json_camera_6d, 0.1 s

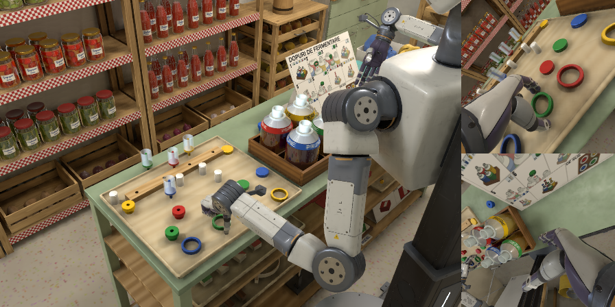R 488 -300 1541, -48 76 -44, -2 50 87, 96, tips 15 -12 123, 21 106 124, 4 106 125, -13 107 122, -28 104 102. L -30 206 1284, 0 79 61, 38 56 -73, 71, tips 15 -4 124, 24 -90 126, 6 -90 125, -10 -40 66, -21 -39 59. Base. Camera 963, 0 -80 -61
{"right": {"position": [0.488, -0.300, 1.541], "rotation": [-0.877, -0.424, 0.227, -0.016, 0.498, 0.867], "gripper": 0.096, "thumb": [0.015, -0.012, 0.123], "index": [0.021, 0.106, 0.124], "middle": [0.004, 0.106, 0.125], "ring": [-0.013, 0.107, 0.122], "little": [-0.028, 0.104, 0.102]}, "left": {"position": [-0.030, 0.206, 1.284], "rotation": [0.925, -0.227, 0.303, 0.379, 0.563, -0.734], "gripper": 0.071, "thumb": [0.015, -0.004, 0.124], "index": [0.024, -0.090, 0.126], "middle": [0.006, -0.090, 0.125], "ring": [-0.010, -0.040, 0.066], "little": [-0.021, -0.039, 0.059]}, "base": [0.000, 0.000, 0.000]}

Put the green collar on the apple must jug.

{"right": {"position": [0.487, -0.300, 1.541], "rotation": [-0.877, -0.423, 0.228, -0.015, 0.498, 0.867], "gripper": 0.096, "thumb": [0.015, -0.012, 0.123], "index": [0.021, 0.106, 0.124], "middle": [0.004, 0.106, 0.125], "ring": [-0.013, 0.107, 0.122], "little": [-0.028, 0.104, 0.102]}, "left": {"position": [-0.030, 0.207, 1.284], "rotation": [0.925, -0.227, 0.303, 0.379, 0.561, -0.736], "gripper": 0.067, "thumb": [0.015, -0.009, 0.124], "index": [0.024, -0.086, 0.126], "middle": [0.007, -0.085, 0.125], "ring": [-0.010, -0.040, 0.066], "little": [-0.021, -0.039, 0.059]}, "base": [0.000, 0.000, 0.000]}
